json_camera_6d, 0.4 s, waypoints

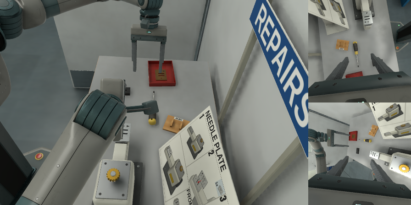R -91 4 677, -1 -7 100, -5 100 7, 88. L -26 -134 983, -5 85 53, -100 -6 -1, 89. Base. Camera 870, 4 -66 -75
{"right": {"position": [-0.091, 0.004, 0.677], "rotation": [0.999, 0.052, 0.009, -0.052, 0.996, 0.071], "gripper": 0.088}, "left": {"position": [-0.026, -0.134, 0.983], "rotation": [-0.022, 0.526, -0.850, -0.998, -0.056, -0.008], "gripper": 0.089}, "base": [0.000, 0.000, 0.000]}

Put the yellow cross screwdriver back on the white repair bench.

{"right": {"position": [-0.091, 0.004, 0.677], "rotation": [0.999, 0.052, 0.009, -0.052, 0.996, 0.070], "gripper": 0.088}, "left": {"position": [-0.029, -0.153, 0.971], "rotation": [-0.019, 0.479, -0.877, -0.998, -0.056, -0.009], "gripper": 0.089}, "base": [0.000, 0.000, 0.000]}
